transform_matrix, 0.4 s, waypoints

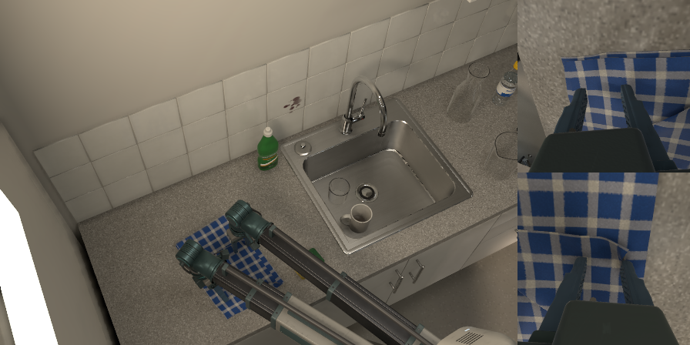R 357 631 936, 0 1 -100, 76 -65 0, 36. L 175 631 953, -6 -37 -93, 59 74 -33, 36. Camera -387 295 2710, 50 18 -85, 33 -95 -1
right matrix: 0.653 0.757 0.002 0.357 0.757 -0.653 0.007 0.631 0.006 -0.003 -1.000 0.936; gripper: 0.036
left matrix: -0.806 0.590 -0.055 0.175 0.565 0.737 -0.370 0.631 -0.178 -0.329 -0.927 0.953; gripper: 0.036

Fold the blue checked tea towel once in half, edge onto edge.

right matrix: 0.646 0.763 0.000 0.357 0.763 -0.646 0.002 0.631 0.002 -0.001 -1.000 0.926
left matrix: -0.806 0.590 -0.055 0.174 0.565 0.737 -0.371 0.632 -0.178 -0.330 -0.927 0.943
